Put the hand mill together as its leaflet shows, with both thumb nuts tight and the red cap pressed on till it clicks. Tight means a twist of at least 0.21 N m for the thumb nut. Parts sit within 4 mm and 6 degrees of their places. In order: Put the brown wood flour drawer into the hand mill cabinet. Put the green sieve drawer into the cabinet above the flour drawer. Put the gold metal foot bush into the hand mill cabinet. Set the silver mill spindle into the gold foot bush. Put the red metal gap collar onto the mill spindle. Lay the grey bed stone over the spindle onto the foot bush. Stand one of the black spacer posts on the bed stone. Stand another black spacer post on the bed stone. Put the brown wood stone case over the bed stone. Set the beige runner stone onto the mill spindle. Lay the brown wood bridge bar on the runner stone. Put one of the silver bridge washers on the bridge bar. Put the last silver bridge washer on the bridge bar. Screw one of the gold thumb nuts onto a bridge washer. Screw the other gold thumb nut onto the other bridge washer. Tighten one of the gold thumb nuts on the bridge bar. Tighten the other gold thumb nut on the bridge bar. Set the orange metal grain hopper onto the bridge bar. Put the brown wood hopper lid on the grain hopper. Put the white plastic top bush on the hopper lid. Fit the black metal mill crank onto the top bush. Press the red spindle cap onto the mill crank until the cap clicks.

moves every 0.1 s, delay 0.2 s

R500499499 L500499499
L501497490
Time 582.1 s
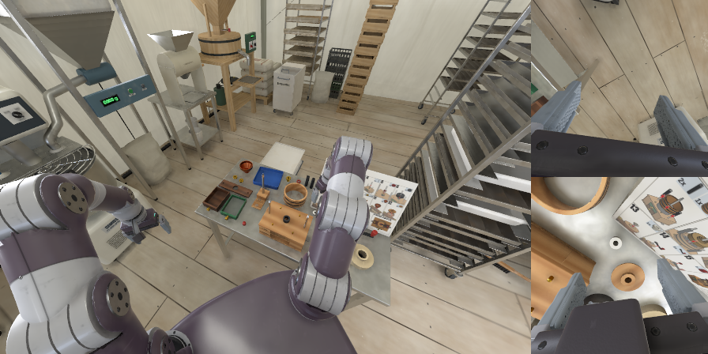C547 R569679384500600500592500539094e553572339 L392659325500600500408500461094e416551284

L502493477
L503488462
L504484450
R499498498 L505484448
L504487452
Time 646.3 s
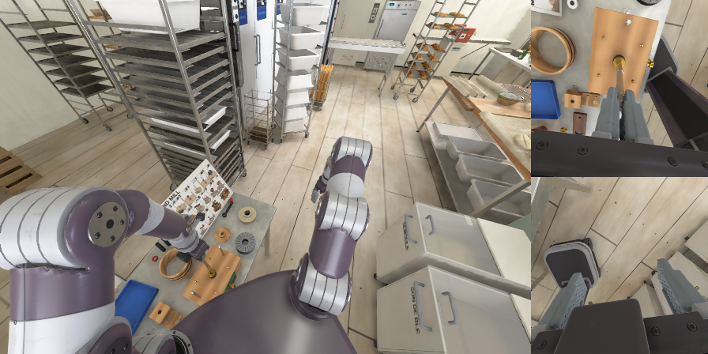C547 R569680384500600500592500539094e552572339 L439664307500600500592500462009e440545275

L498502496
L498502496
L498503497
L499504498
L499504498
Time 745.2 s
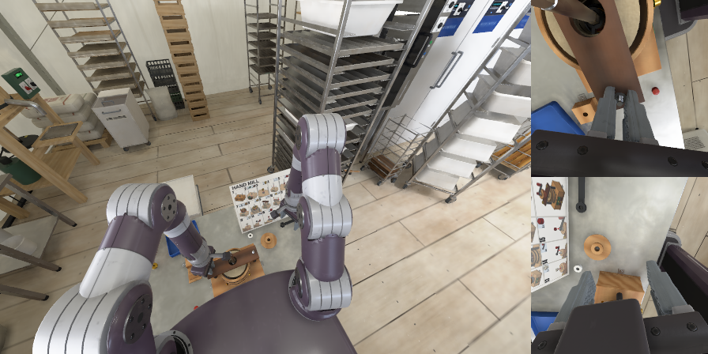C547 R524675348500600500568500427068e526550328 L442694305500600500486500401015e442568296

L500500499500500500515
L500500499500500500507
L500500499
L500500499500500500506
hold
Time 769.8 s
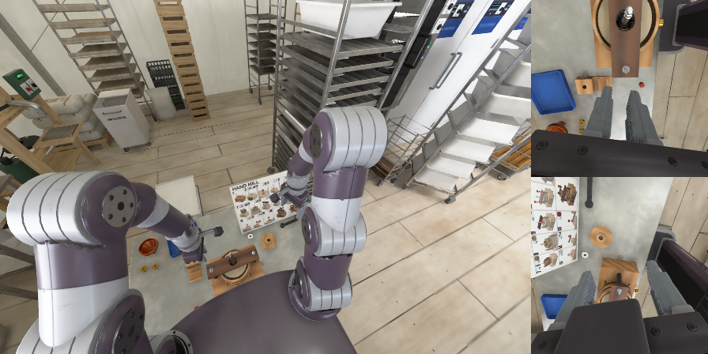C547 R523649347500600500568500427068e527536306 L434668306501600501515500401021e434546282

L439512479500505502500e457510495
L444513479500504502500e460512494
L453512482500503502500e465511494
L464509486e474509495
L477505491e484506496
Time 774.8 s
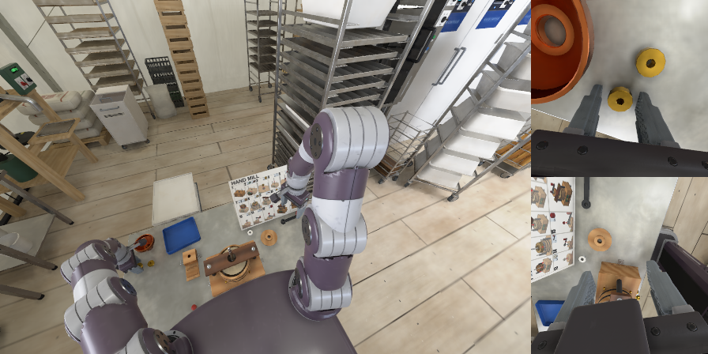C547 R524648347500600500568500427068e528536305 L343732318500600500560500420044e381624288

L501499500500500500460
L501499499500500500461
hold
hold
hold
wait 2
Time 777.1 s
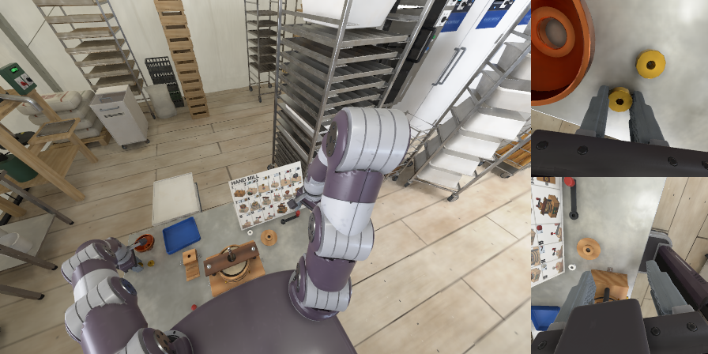C547 R537650342500600500568500427068e533535303 L344732318500600500560500420029e382624288

L521473509
L536473516
L547473521
L552473523
L553473523
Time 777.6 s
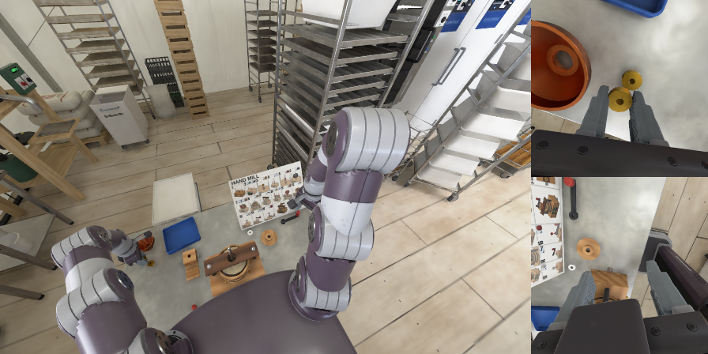C547 R537650342500600500568500427068e533535303 L357719325499600500561501420029e387606295

L553472523
L552472522
L552471521
L553472519
L554472517
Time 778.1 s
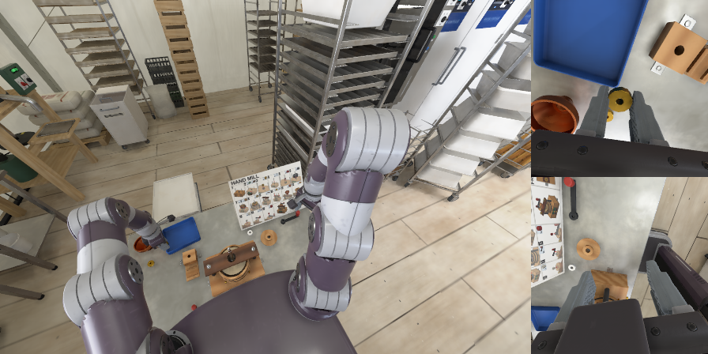C547 R537650342500600500568500427068e533535303 L384704337499600500561501420029e404588304

L555472510
L556473503
L558474496
L559475491
L558476487
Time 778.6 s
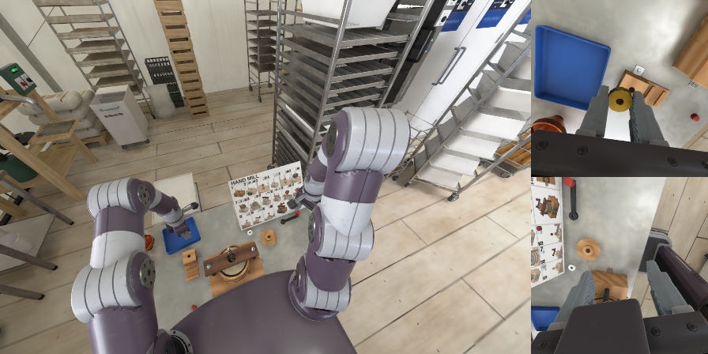C547 R537650342500600500568500427068e533535303 L413690341499600500560501420029e424574306

L557476484
L557477482
L557478481
L556477482
L556476483
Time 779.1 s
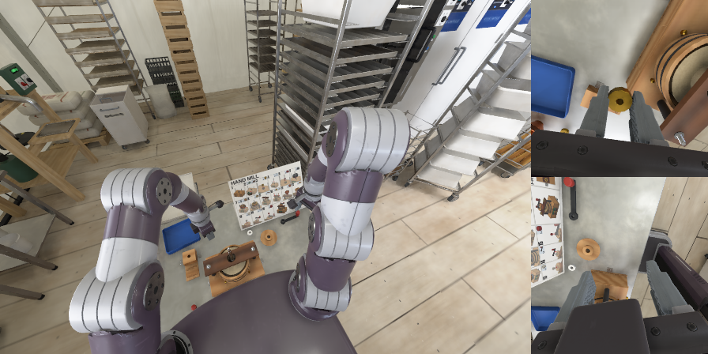C547 R537650342500600500568500427068e533535303 L440679335499600501560501420029e439562301

L556478483
L556481482
L553486483
L548494483
L537505488
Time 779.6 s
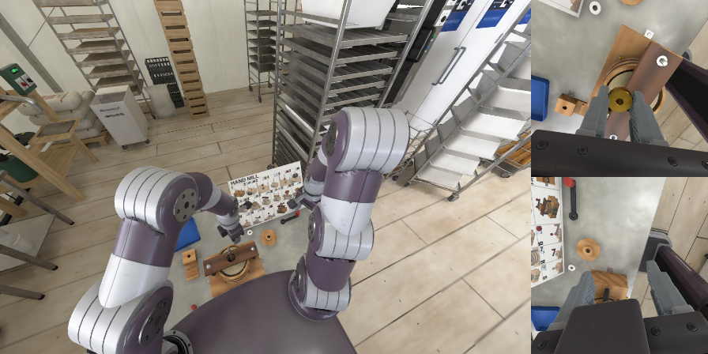C547 R537650342500600500568500427068e532535303 L472668326499600500560501420029e460552289

L524514492
L512521496
L505523498
L501515499
hold
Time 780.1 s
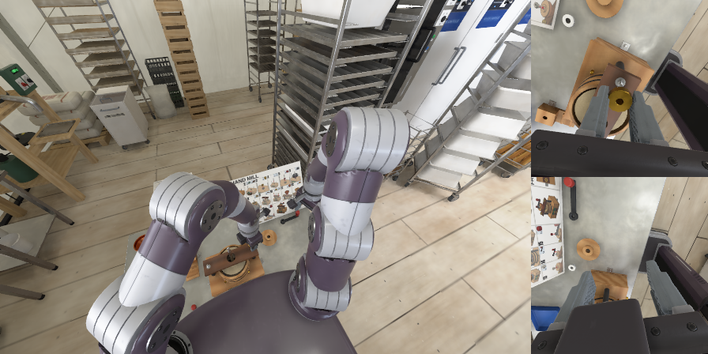C547 R537650342500600500568500427068e532535303 L484676322500600500560500420029e469558291

hold
hold
hold
hold
L498499499
hold
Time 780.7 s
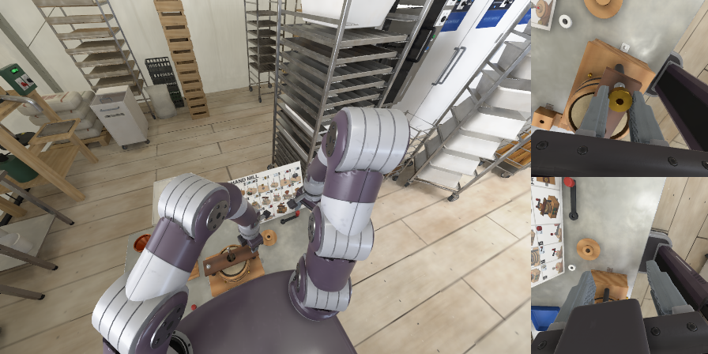C547 R537650342500600500568500427068e532535303 L484677322500600500560500420029e469559292

hold
hold
L500500498
hold
L500501498
L500503499
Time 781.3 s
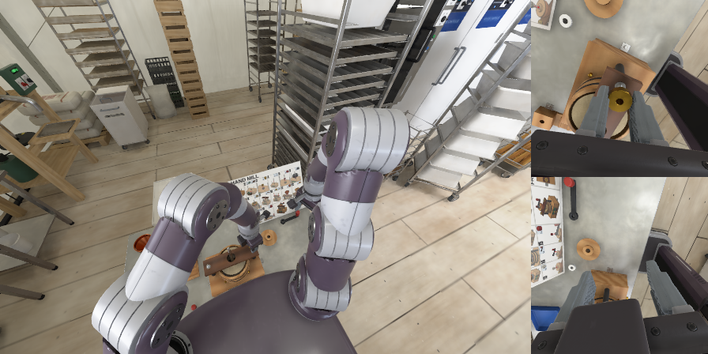C547 R537650342500600500568500427068e532535303 L484678322500600500560500420029e469559292

L500504499
L500505499
L500505498
L500505498
L500505499
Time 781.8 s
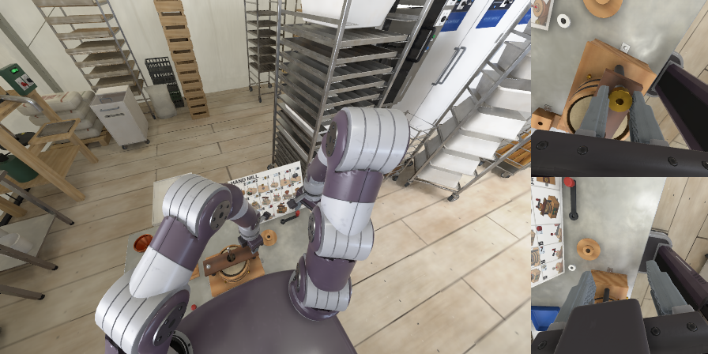C547 R537650342500600500568500427068e532535303 L484680322500600500560500420029e470561293

L500504499
L500504499
L500504499
L501504499
hold
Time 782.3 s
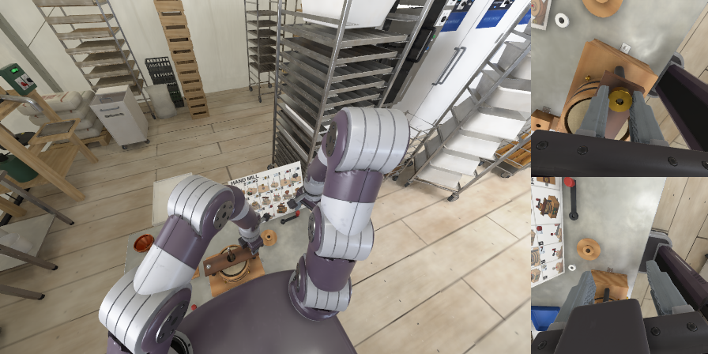C547 R537650342500600500568500427068e533535303 L484682322500600500560500420029e470563295

L500499499
hold
hold
hold
hold
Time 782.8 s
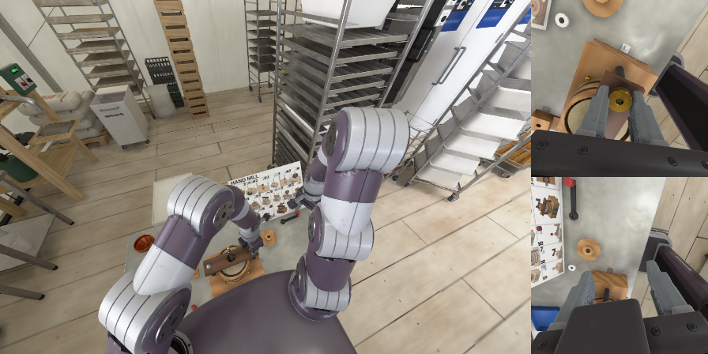C547 R537650342500600500568500427068e532535303 L484682322500600500560500420029e470562294

hold
L501499499500500500515
hold
hold
hold
L499494498
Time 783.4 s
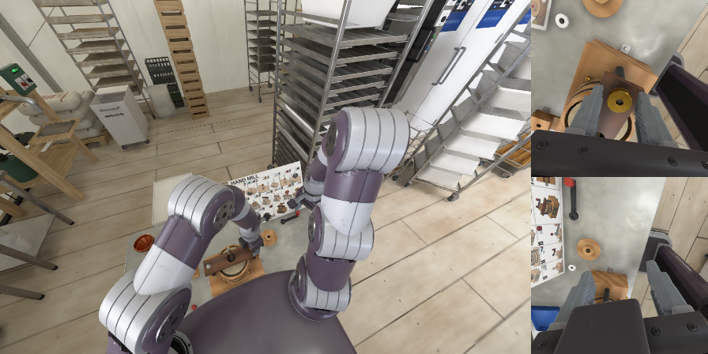C547 R537650342500600500568500427068e533535303 L484682322500600500560500420044e470563294

L498478499
L497468500
L494472500
L486482503
L470494509
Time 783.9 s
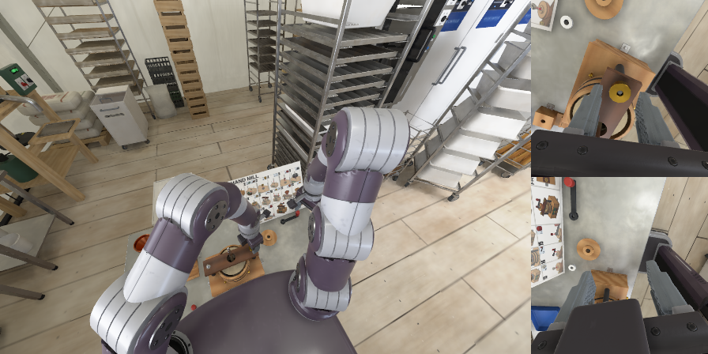C547 R537650342500600500568500427068e532535303 L484673322500600500560500420044e467555289

L455504514
L444513519
L439518521
L437520521
L437520520
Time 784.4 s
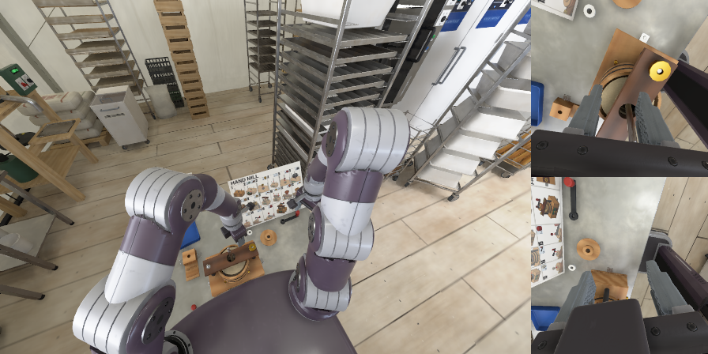C547 R537650342500600500568500427068e532535303 L466673328501600500560499420044e457556294

L436520520
L436520519
L437522517
L437523512
L437524504
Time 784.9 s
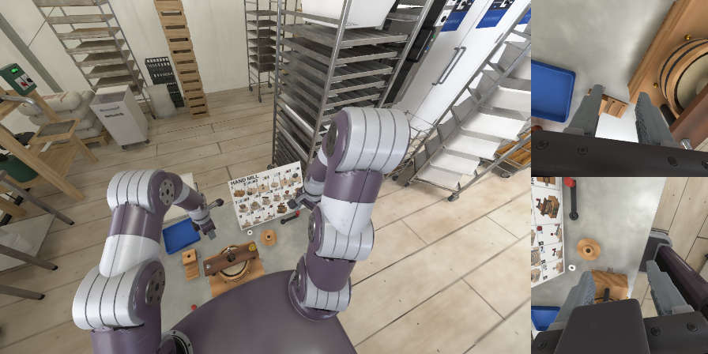C547 R537650342500600500568500427068e533535303 L430685341501600499560499420044e432570305

L437525495
L437527487501501501500
L438527480
L439527475
L440526473
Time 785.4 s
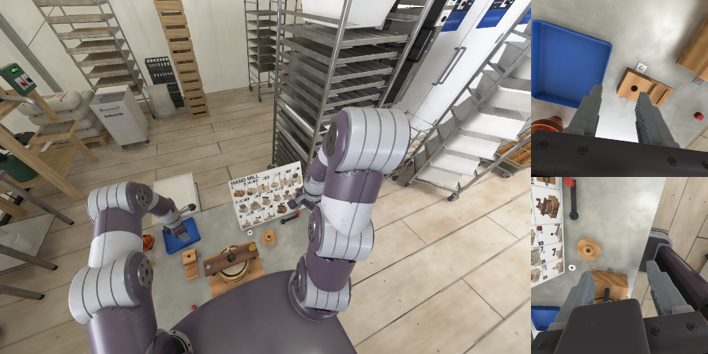C547 R537650342500600500568500427068e533535303 L397699340501600499560499420044e410584305

L442525473
L444526474
L449528476
L458528480
L472524486
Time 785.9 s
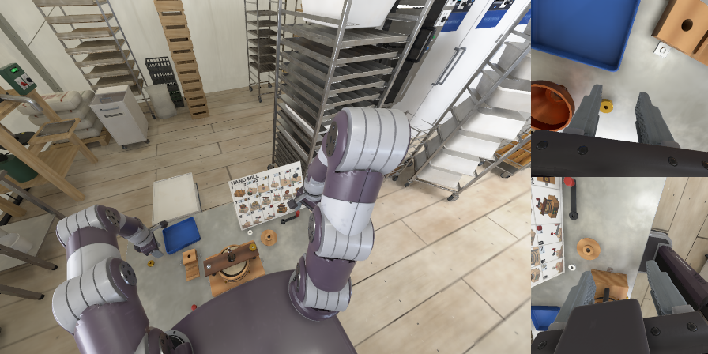C547 R537650342500600500568500427068e533535303 L367713326501600500560499420044e390599296

L486518492
L495509496
L499502499
hold
hold
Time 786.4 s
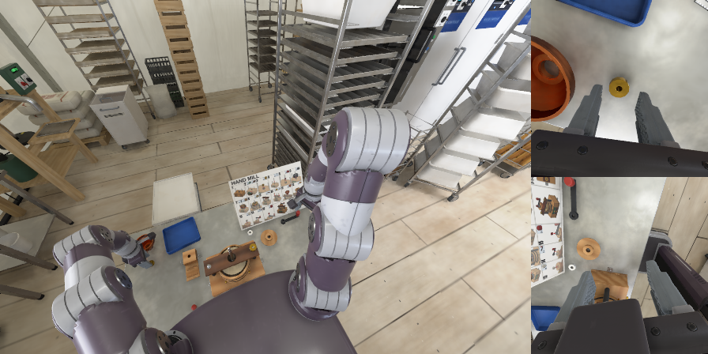C547 R537650342500600500568500427068e533535303 L356723321501600500560499420044e386609293

hold
hold
L501499500
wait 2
L502509498
L502518497
L501521497
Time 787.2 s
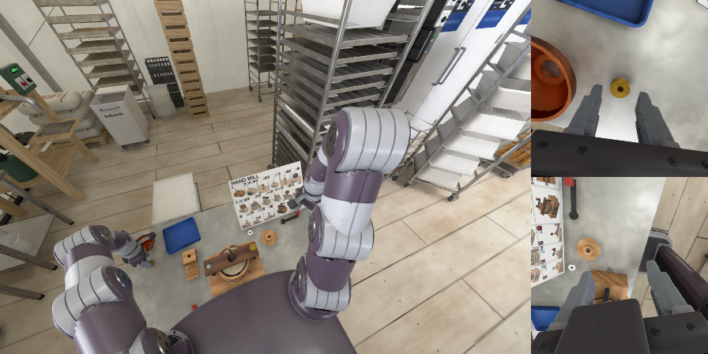C547 R537650342500600500568500427068e533535303 L356723322500600500560500420044e386610293

L500517499
L500509500
hold
L501499499
L501499499500500500460
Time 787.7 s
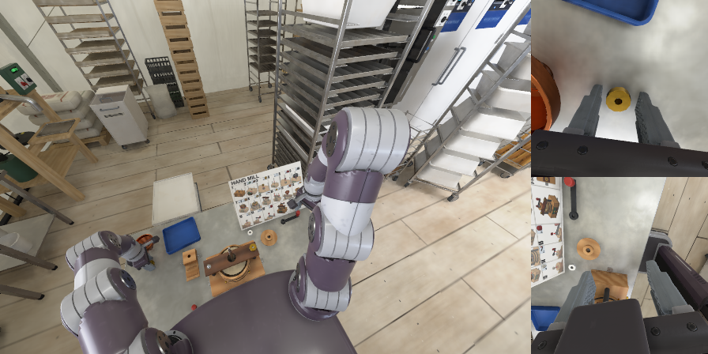C547 R537650342500600500568500427068e533535303 L357732321500600500560500420044e386617293

L501499499500500500460
L501499499500500500460
L501499499500500500490
L501499499500500500490
L501499499500500500490
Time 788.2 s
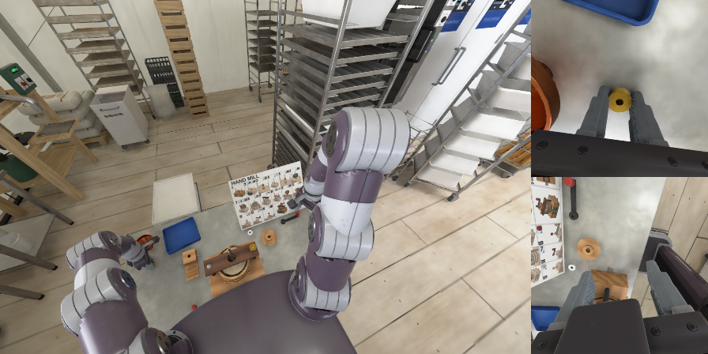C547 R537650342500600500568500427068e533535303 L357732321500600500560500420028e386617293

hold
L500499500
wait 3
L504488498
L509476498
L521470496
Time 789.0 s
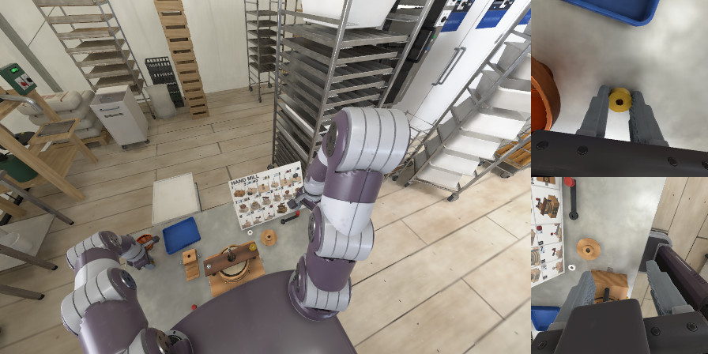C547 R537650342500600500568500427068e533535303 L357730321500600500560500420028e386615293

L535469494
L546468492
L552466490
L554466488
L555465488
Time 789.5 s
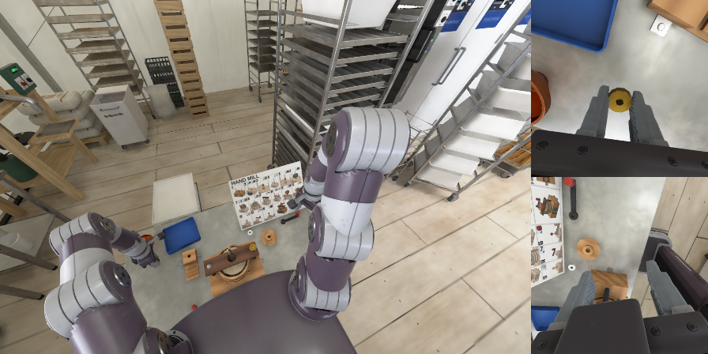C547 R537650342500600500568500427068e533535303 L373716319499600500560501420028e392597296

Re499500501 L554465488e531459504
L552466488
L553467488
L554467489
L554467489
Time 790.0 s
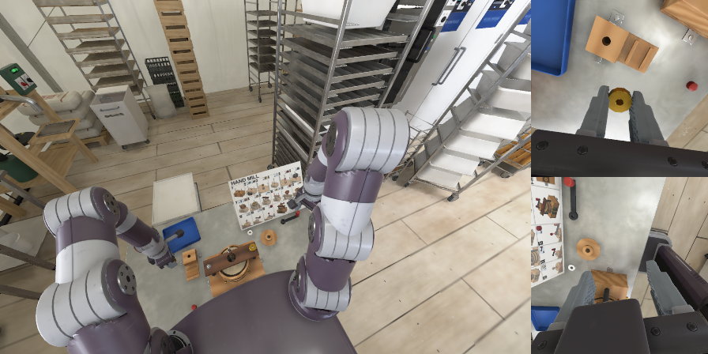C547 R537650342500600500568500427068e533535303 L404696312499600500560501420028e412571297

L553467489
L552467488
L551468487
L544474488
L535483491
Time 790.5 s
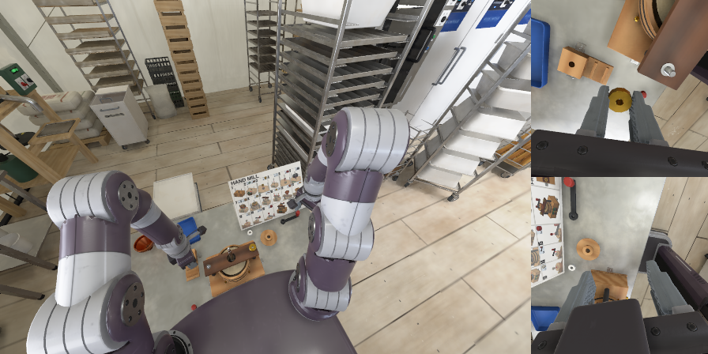C547 R537650342500600500568500427068e533535303 L431679307499600500560501420028e434554290

L522497495
L512507498
L505508499
hold
hold
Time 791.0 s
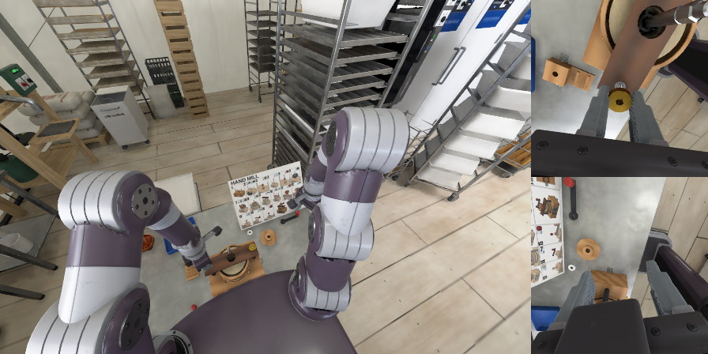C547 R537650342500600500568500427068e533535303 L442677305500600499560499420028e442552289

hold
hold
hold
hold
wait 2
L499499498
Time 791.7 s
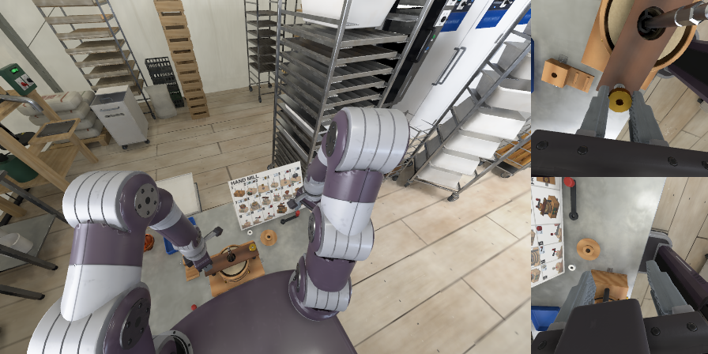C547 R537650342500600500568500427068e533535303 L442677305500600500560499420028e442552289

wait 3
L500500499
L500501499
L500502499
L500503499
L500504499
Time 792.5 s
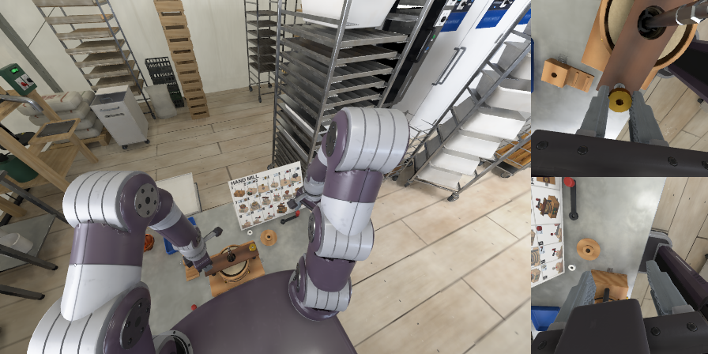C547 R537650342500600500568500427068e533535303 L442678305500600500560499420028e442553290

L500504498
L500504498
L500505499
L500505499
L499504499
